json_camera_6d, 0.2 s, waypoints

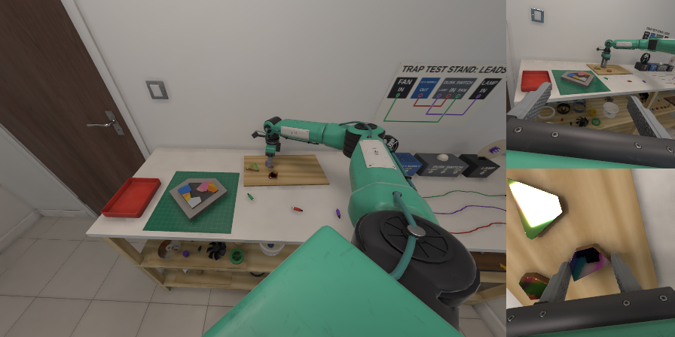R 92 -40 915, -1 75 66, 19 -65 74, 58. L -500 291 152, 46 -53 72, 89 29 -35, 110. Base. Head -37 41. Camera 1454, 0 -75 -66
{"right": {"position": [0.092, -0.040, 0.915], "rotation": [-0.982, -0.130, 0.139, 0.190, -0.646, 0.739], "gripper": 0.058}, "left": {"position": [-0.500, 0.291, 0.152], "rotation": [0.020, -0.798, -0.602, 0.889, 0.289, -0.354], "gripper": 0.110}, "base": [0.000, 0.000, 0.000], "head": [-0.653, 0.714]}

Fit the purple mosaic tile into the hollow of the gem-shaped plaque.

{"right": {"position": [0.080, -0.057, 0.887], "rotation": [-0.973, -0.177, 0.149, 0.230, -0.679, 0.697], "gripper": 0.048}, "left": {"position": [-0.500, 0.291, 0.152], "rotation": [0.020, -0.797, -0.603, 0.889, 0.290, -0.354], "gripper": 0.110}, "base": [0.000, 0.000, 0.000], "head": [-0.653, 0.714]}
